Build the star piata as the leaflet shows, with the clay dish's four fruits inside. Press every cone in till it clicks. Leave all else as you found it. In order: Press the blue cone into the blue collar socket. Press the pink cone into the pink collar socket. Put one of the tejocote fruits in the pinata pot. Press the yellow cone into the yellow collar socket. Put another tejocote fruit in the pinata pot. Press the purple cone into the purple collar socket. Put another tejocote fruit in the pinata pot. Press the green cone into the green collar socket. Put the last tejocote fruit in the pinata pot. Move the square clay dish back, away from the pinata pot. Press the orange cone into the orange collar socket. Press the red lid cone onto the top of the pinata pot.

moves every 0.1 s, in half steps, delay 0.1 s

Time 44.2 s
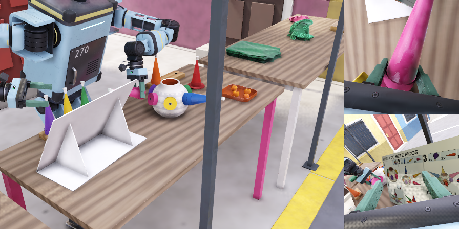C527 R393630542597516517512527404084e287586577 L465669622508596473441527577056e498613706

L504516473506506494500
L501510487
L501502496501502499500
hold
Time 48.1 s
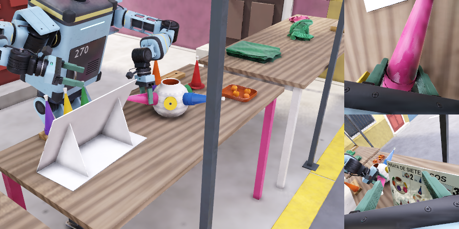C527 R422617552590536525518521404084e303572558 L474675623510597476446525580058e498614706

hold
hold
L497494500
L494484503
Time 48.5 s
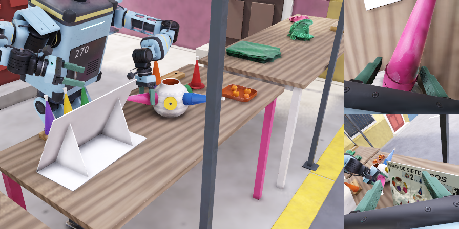C527 R422617552590536525518521404084e303572558 L475675623510597477445525580080e498614706

L494464509
L495444514500498500500
L500434520499492501500
L507436530497484503500
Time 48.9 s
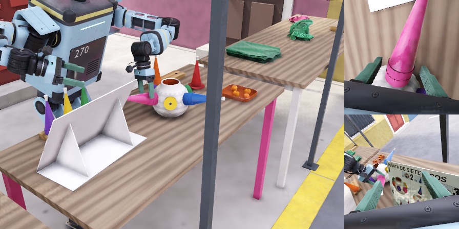C527 R423617552590536525518521404084e303572558 L474667625510597477444525579080e499611708

L520446539497474503500
L530458546499468504500
L537468548497464506500e506478554
L539470549496462504500
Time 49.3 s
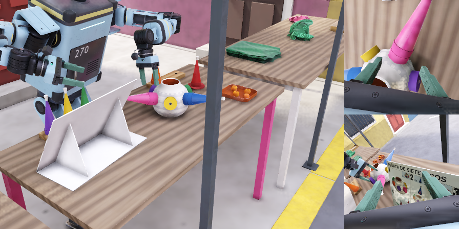C527 R422617552590536525518521404084e303572558 L478656634512597477429525566080e501605716

L539470549496462504500
L540474550497462506500
L540472550497462506500
L539472552499462504500
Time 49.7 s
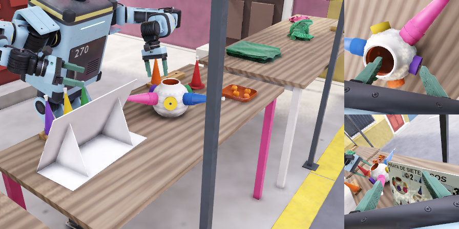C527 R423617552590536525518521404084e303572558 L488649646515596478411523539080e502601732

L539472552497462503500
L539472552496462504500
L539472552496462504500
L539472552496462504500
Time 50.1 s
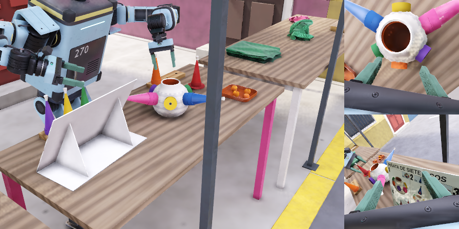C527 R422617552590536525518521404084e303572558 L496643657518596480403521511080e500599744

L536474549497464503500
L530476543499468504500
L524482532497474503500e491486530
L517488522499482501500
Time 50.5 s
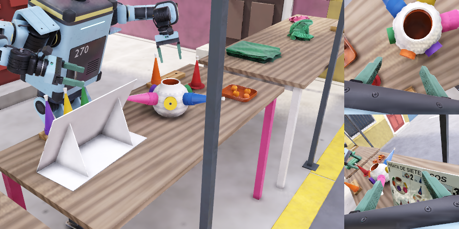C527 R422617552590536525518521404084e303572558 L502638666520596482402518489080e498597751

L510494513
L504498504500498500500
hold
L500500500
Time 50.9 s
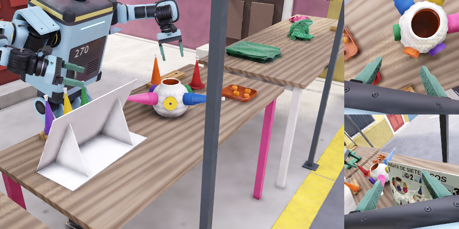C527 R422617552590536525518521404084e303572558 L504637668520596483403517483080e497596754

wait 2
B500503498
B501508495
B501513492
B501516489
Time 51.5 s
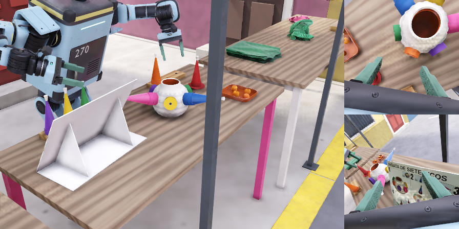C527 R422617553590536524518521404084e303572560 L505637669520596483403518484080e498596754

B501520487
B502523485
B502526483
B502529481
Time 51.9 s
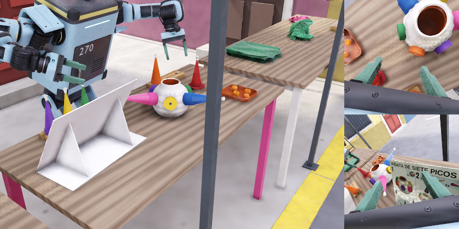C527 R422617561591536520513521403084e303572574 L510637672519596482402518489080e508596758

B503532480
B503534478
B503536477
B503537476
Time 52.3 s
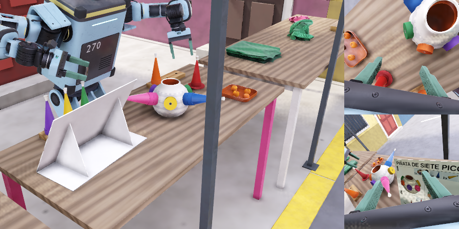C527 R423617570592536514506521402084e304572591 L518637676518596480402518495080e521596762

B503538476
B503539475
L500500500 B503538475
B503537476
